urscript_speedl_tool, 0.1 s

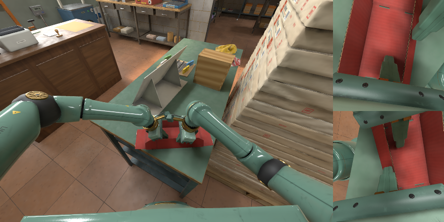R 60 538 271, -26 97 -1, -3 0 100, 0. L -4 573 309, 48 88 2, 3 1 -100, 0. Base. Head -2 50. Camera 590, 0 77 64, 100 0 0

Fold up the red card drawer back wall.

speedl(in_tool([-0.145, -0.056, -0.123, 0.02, -0.18, 0.02]), a=5) # right
rq_move(255) # right
speedl(in_tool([0.000, 0.000, 0.000, 0.00, 0.00, 0.00]), a=5) # left
rq_move(255) # left
set_base([0.000, 0.000, 0.00])
set_head([0.00, 0.00])
